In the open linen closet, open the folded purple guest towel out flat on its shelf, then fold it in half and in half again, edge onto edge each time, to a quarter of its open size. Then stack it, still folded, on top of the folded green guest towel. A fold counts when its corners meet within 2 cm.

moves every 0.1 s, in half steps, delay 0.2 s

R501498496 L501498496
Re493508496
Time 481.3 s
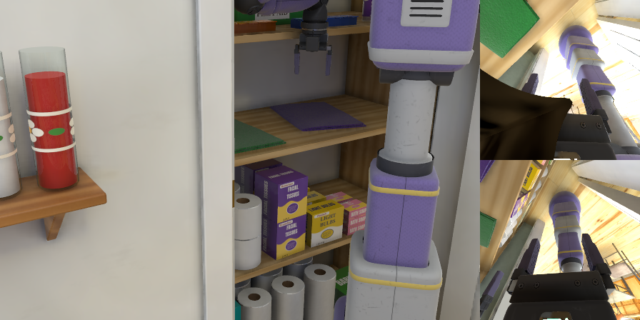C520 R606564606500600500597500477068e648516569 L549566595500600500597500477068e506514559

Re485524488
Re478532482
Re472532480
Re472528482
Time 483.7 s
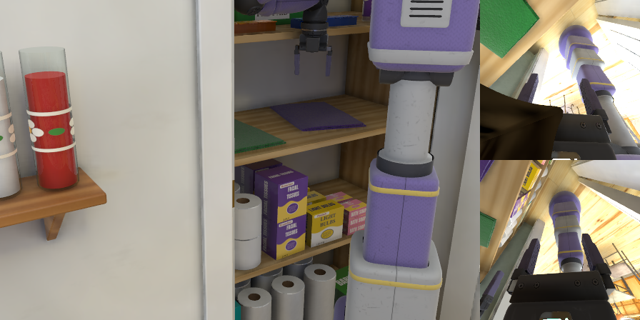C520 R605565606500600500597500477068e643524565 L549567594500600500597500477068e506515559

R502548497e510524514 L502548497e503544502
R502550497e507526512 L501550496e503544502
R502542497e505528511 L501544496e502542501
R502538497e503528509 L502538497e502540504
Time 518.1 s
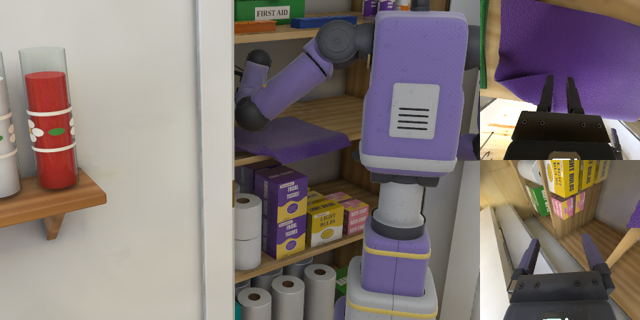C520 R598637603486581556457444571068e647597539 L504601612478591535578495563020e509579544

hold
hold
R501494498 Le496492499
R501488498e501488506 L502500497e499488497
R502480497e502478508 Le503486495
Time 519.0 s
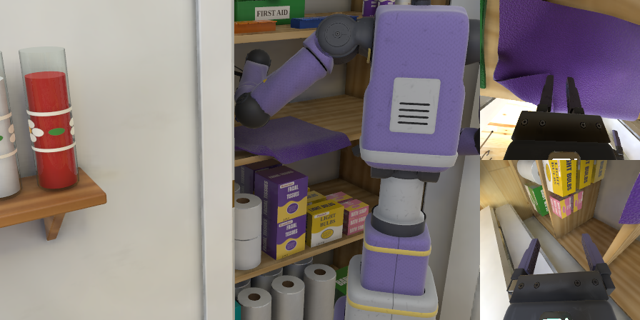C520 R598633603486581556457444570068e647592539 L504601612479591534577494563020e509575543

R502460497e499458504 Le509472494
R501460498e499458504 Le509470497
R501462498e498460506 Le509472497
R501466498e499462504 Le508474498
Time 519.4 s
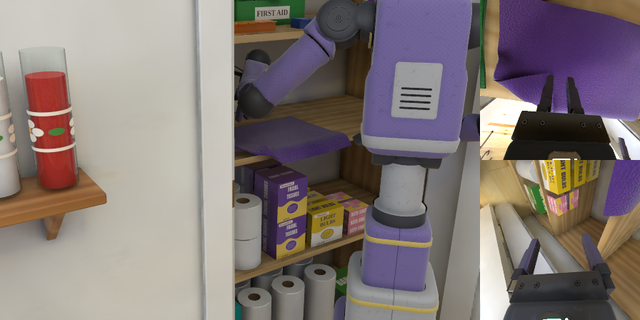C520 R598624603486581556457444570068e648584540 L504601612479591534578494563020e511569541

R502470497e499466504 Le507476500
R502474497e499472504 L502496497e504480501
R501480498e499480504 Le503486502
R501488498e498488506
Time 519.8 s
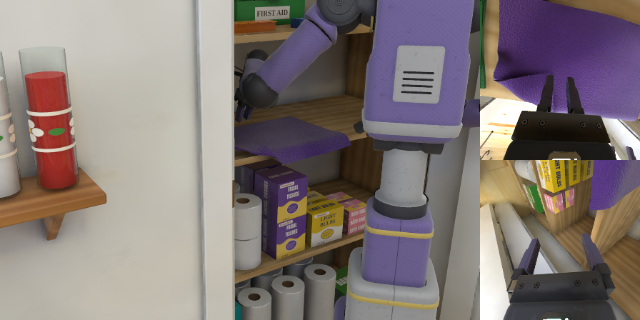C520 R598617603486581556457444570068e648575540 L504601612479592534577494563020e513563540

hold
hold
hold
hold
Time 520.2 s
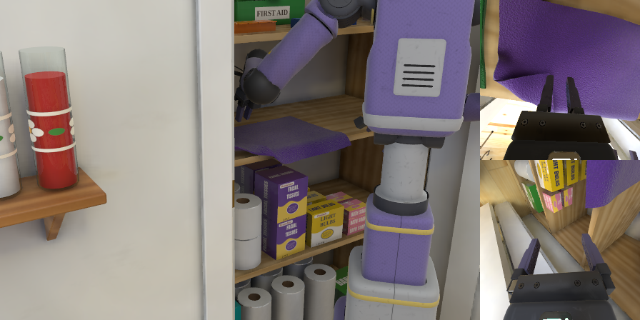C520 R598614603486581556457444571068e648572541 L504601612479591534578494563020e514561540

Le523520506
Le547536510
Le553538514
L501498498e553534518
Le544526517
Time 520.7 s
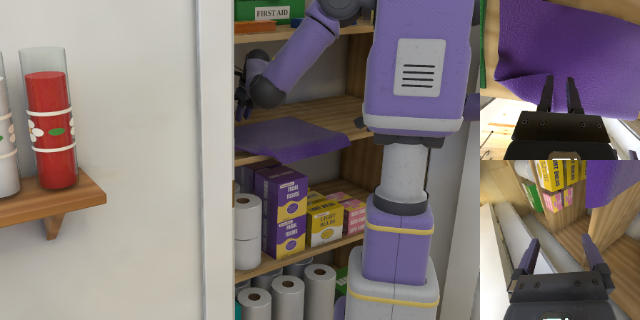C520 R598614603486581556457444570068e648572541 L504601612479591535578494563020e519565540

hold
hold
hold
L502508526503506507507
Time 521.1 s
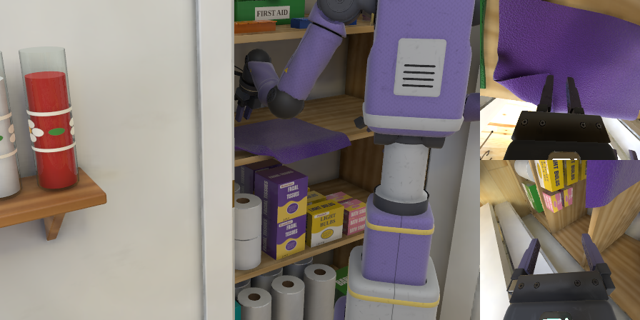C520 R598614603486581556457444571068e648572541 L504601612479591535578494563020e527571543

R502498497 L504518558507510512515
L504526577510512514500
L503532582512514515504
L503532564508512513500
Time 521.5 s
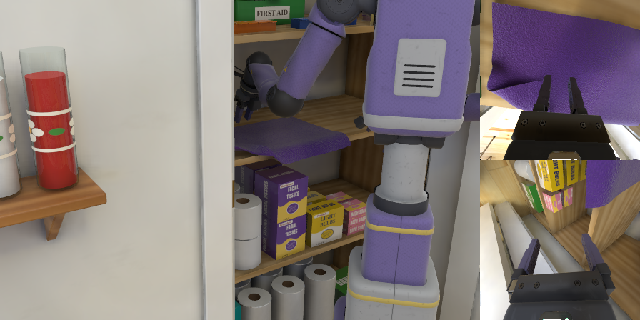C520 R598614603486581556457444570068e648572541 L504603619476590537580496560034e528570547

L501530542507508507500
L502530523
L501530510502500501500
L501526506
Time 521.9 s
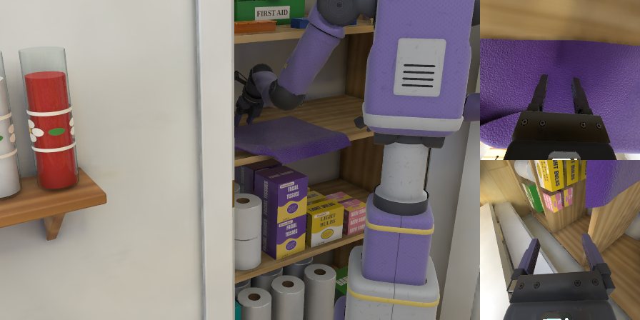C520 R598614603486581556457444571068e649572541 L504611634472585544585500553038e530569557

L502518501
L501508498
L501504498
L500502507500502500500
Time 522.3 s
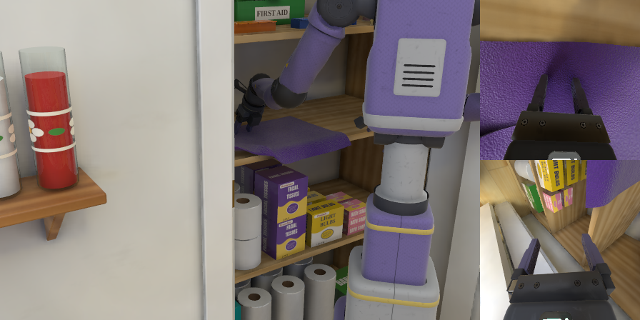C520 R598614603486581556457444570068e649572541 L504617636472585545585500553038e531569560

L499502516501502503500
L497502527502504504500
L496502531502504504500
L495502533501504506500
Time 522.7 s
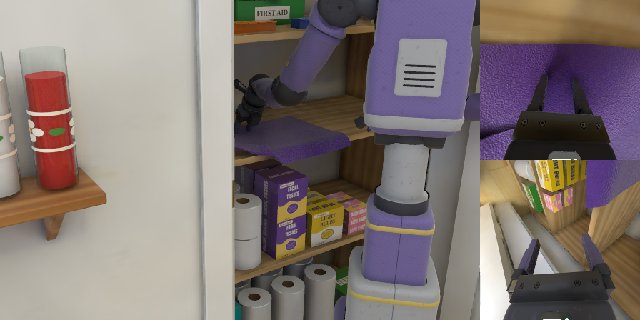C520 R598614603486581556457444570068e648572541 L504617638471584546585501552038e531568562

L496502531501504506500
L497502527502504504500
L498504521501504503500
L498504511
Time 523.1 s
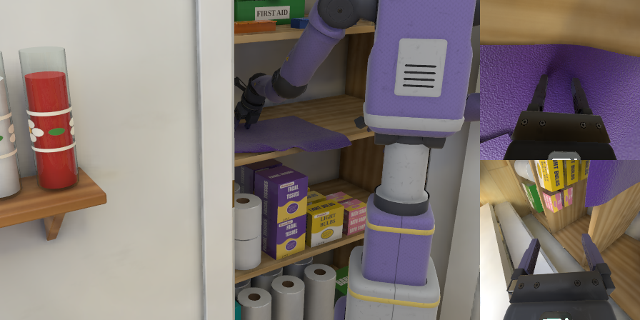C520 R599614603486581556457444570068e648572541 L503617645470583548587503549038e532565570

L499502502
L501490496
L503474492499500502497
L503462485
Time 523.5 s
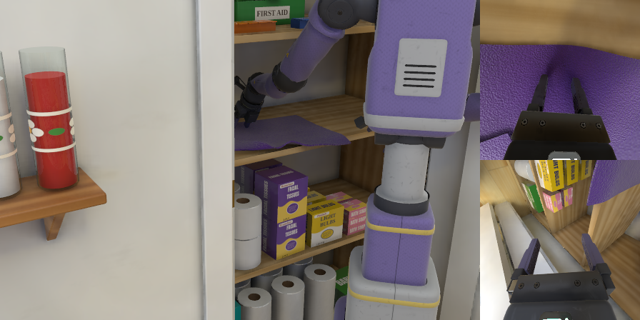C520 R599614603486581556457444570068e648572541 L502617648470582549588504547038e532563573

L503456471499496497487
L502458443496486488500
L496466420490478479489
L492476415488474475500
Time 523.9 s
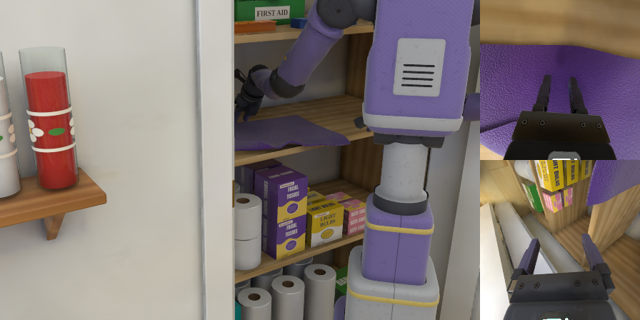C520 R598614603486582556457444571068e649572541 L503611646470582548588504548028e530565568

L492486425488474478500
L497494455493484486500
L499498483
hold
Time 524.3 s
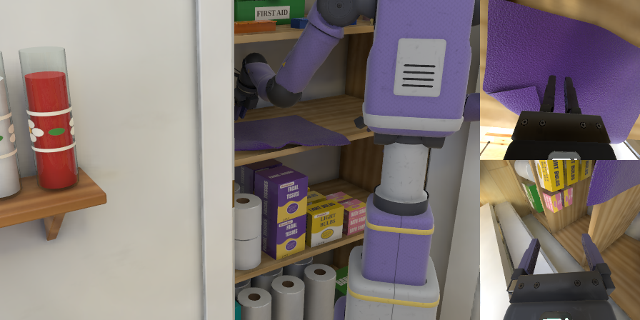C520 R598614603486581556457444570068e648572541 L501604629477590537577494563014e528568557

hold
L503516473496492495492
L505536450492486490486
L505544457491486492500
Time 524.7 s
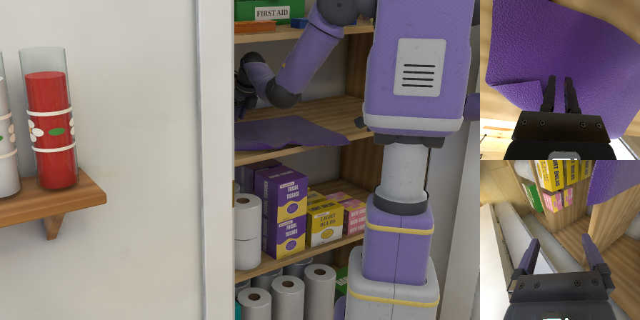C520 R598614603486581556457444570068e649572541 L501604627479591535576493565014e527568557

L503544473489490498500
L503532485488494504500
L502518489489496509500
L499506480494498508500
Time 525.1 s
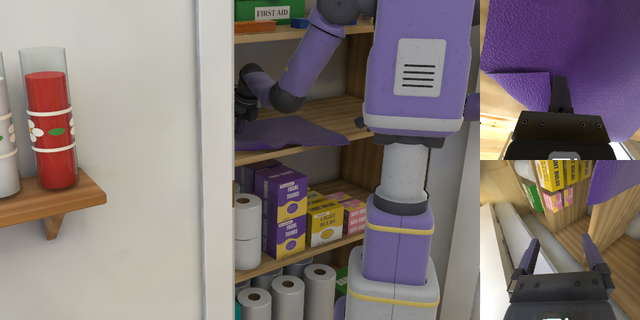C520 R598614603486581556457444570068e649572541 L501614619480594527569494572000e530570553

L496498466497498505500
L496496452497498505500
L496496445496498507500
L495492443495498504500
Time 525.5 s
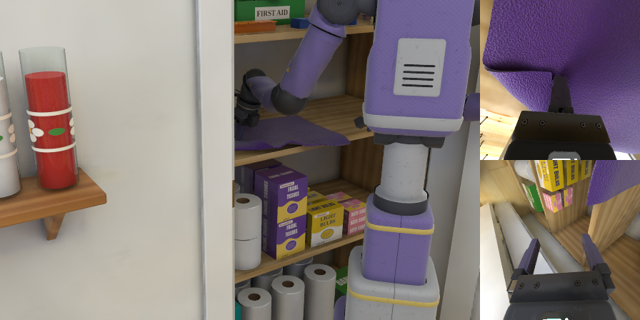C520 R598614603486581556457444571068e648572541 L501616615475595521567502574000e530571551

L493486442495498504500
L495482443493498503500
L495480443493500500500
L494486441496500499500
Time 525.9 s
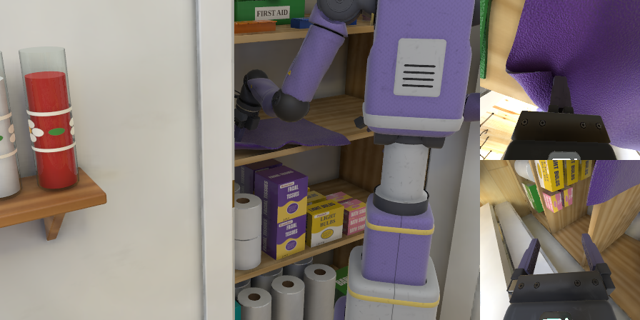C520 R598614603486581556457444570068e648572541 L499615602471594517566506575000e530572540

L493494438496500499500
L494496433496500499500
L495498432497500498500
L495498436497500498500
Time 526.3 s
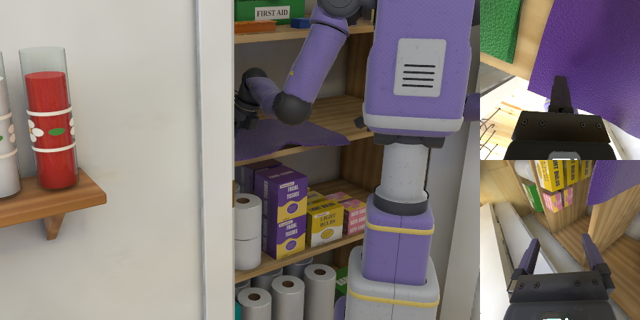C520 R598614603486581556457444570068e648572541 L498612589471595514566509575000e530571530

L494496448
L495488465501500498500
L497476479
L499466487506500499500
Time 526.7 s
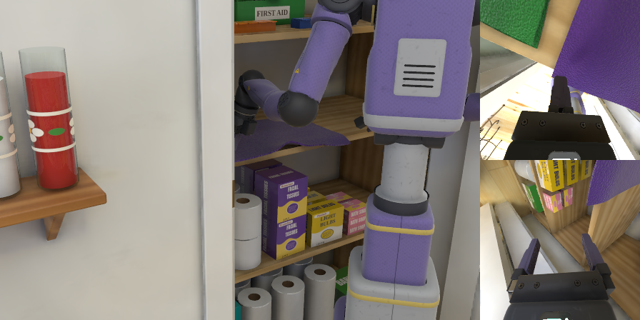C520 R598614603486581556457444570068e648572541 L496611577472595512566510574000e532568519

L499462494
L501476498503500499500
L501492498
hold
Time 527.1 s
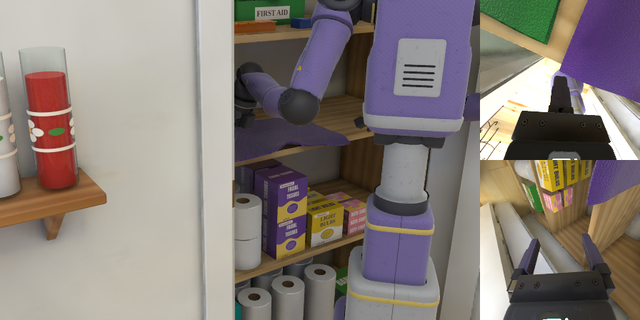C520 R598614603486581556457444570068e648572541 L495605573473595515566507575000e531566515

hold
L522496524504514501510
L544496553507528500517
L561496577510536499500
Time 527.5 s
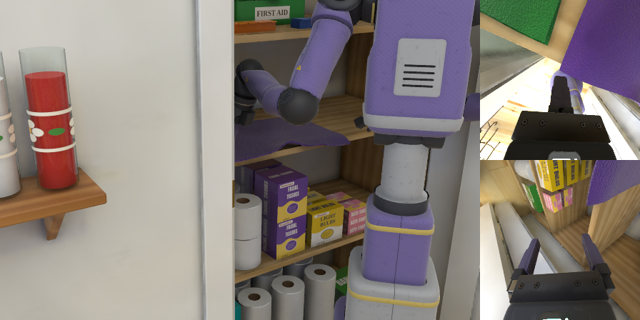C520 R598614603486581556457444570068e648572541 L496604574474595516567506574000e531566515

L575496593513544499508
L586496598514548500500
L592498600514548500505
L598502605513550502500
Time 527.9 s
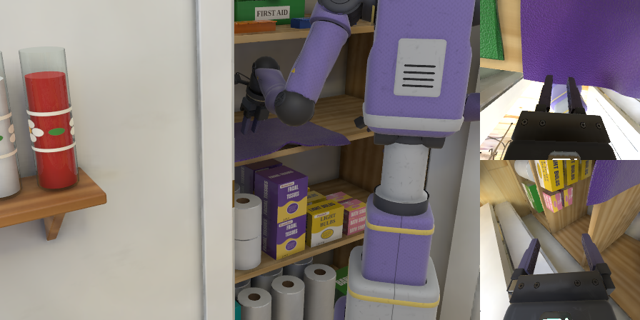C520 R598614603486581556457444571068e648572541 L510603593481593530586501551023e530569522

L608506608514552500503
L614508610514552500500
L612510606514550500503
L602512595514544500500
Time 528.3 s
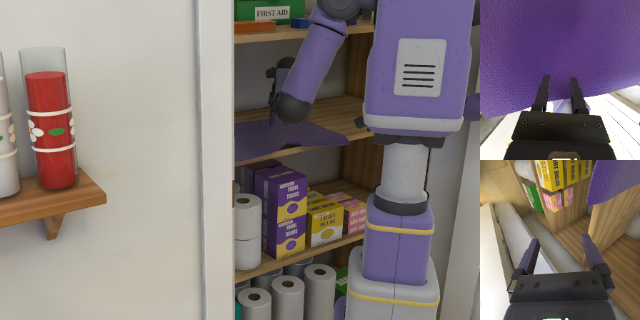C520 R598614603486581556457444570068e648572541 L533605617494590544599499515031e531572538

L590514582512538501500
L567516562507528500500
L546518543506516499500
L527524528
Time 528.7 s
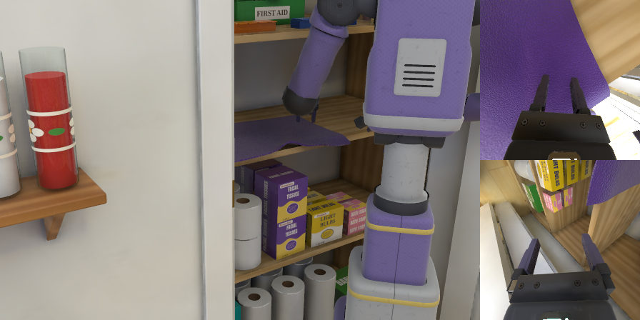C520 R599614603486581556457444571068e648572541 L554609637508586551599500484034e537573556

L516530516
L508528506
L503522502
L503512499
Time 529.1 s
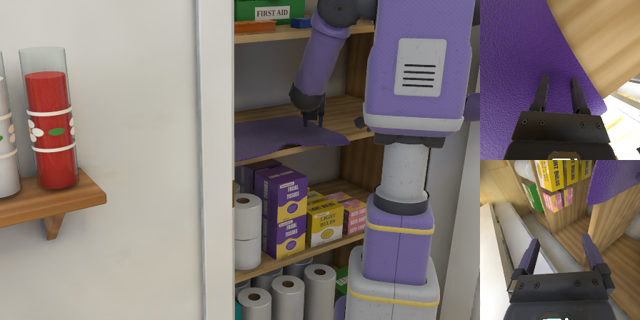C520 R598614603486581556457444570068e648572541 L559615643511585552598500479034e542572563

L503504499
L504504508500496500500
L508502517500492500500
L510502528500490500500
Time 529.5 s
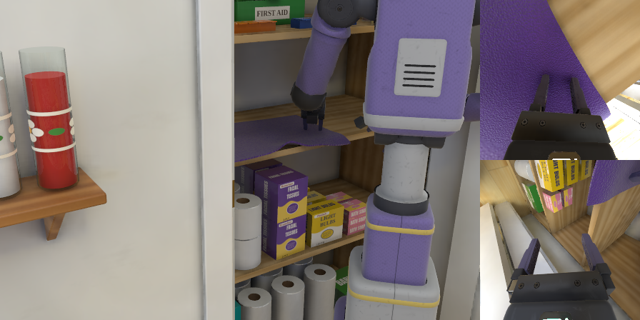C520 R598614603486581556457444570068e648572541 L559617644511585552598500480034e543571564

L511502534500488500500
L510502531500488500500
L507502522499490502500
L505502511
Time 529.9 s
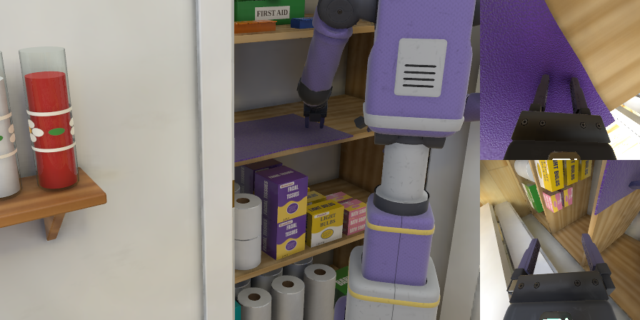C520 R599614603486581556457444570068e648572541 L561617651507585553599500487034e547569570

L503500502500498500503
L499488497
R498496499 L497472493500500500510
R490488508498498503500 L494462484
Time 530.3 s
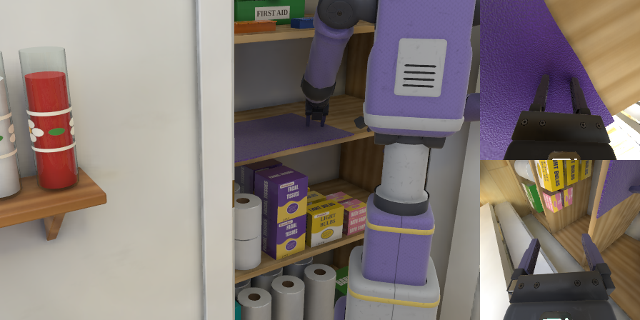C520 R598614603486581556457444570068e648572541 L562617653505585553600500491034e550568573

R476478518497494508500 L484458470501504503508
R466472530498492511500 L456464444500512514500
R457472539498492511500 L425470421499518523508
R454478544498492511500 L403478404497522529500
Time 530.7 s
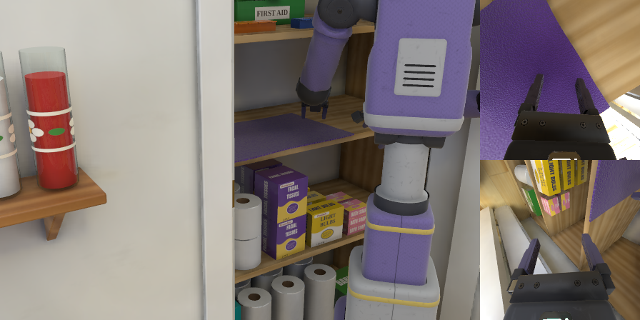C520 R595611607481582554457443570068e647572544 L559609648504585553599503488052e547570569

R456486545499494509500 L394486395494524530506
R456492545502496508500 L397492399491520525500
R457496546502496508500 L407496409489514519500e436470426
R466500540500496507500 L425498425490508515500
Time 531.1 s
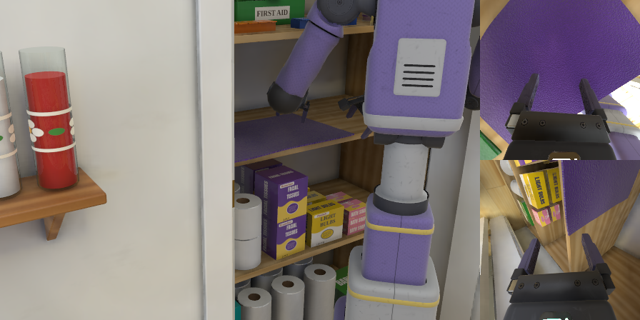C520 R584608617473581552457441569068e640568553 L537604627495586551593522472066e528570551

R476502529501496506500 L441500444491504511500
R487500516 L466500468
hold
L501498496499500502500
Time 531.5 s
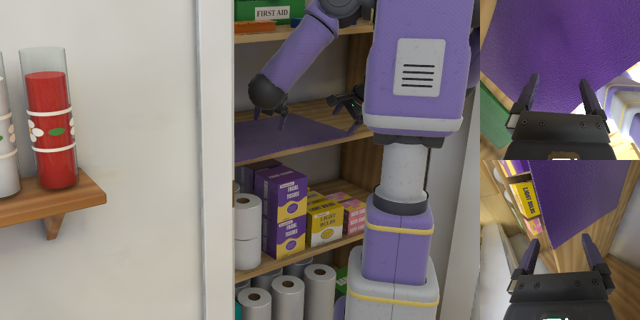C520 R577608626468579551458439567068e631564560 L522604613490589545589529464066e517564537

hold
hold
L499498494499502502500
L493498488499508504500e510508492
